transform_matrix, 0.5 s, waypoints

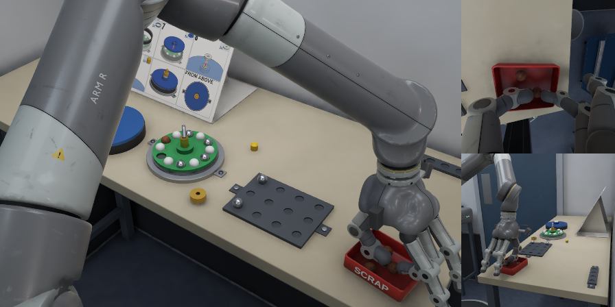R 579 -191 27, -2 -18 -98, -15 -97 18, 12, tips 0 -21 158, 30 95 176, 0 15 160, -30 99 175. Camera -36 -309 701, 64 46 -61, 58 -81 0
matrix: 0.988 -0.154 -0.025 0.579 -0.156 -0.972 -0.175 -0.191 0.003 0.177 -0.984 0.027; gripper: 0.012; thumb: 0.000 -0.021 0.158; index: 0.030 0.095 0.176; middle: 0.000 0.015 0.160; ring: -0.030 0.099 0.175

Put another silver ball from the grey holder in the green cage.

matrix: 0.988 -0.154 -0.025 0.579 -0.156 -0.972 -0.175 -0.191 0.003 0.177 -0.984 0.028; gripper: 0.027; thumb: 0.000 -0.027 0.158; index: 0.030 0.112 0.167; middle: 0.000 0.024 0.160; ring: -0.030 0.114 0.166
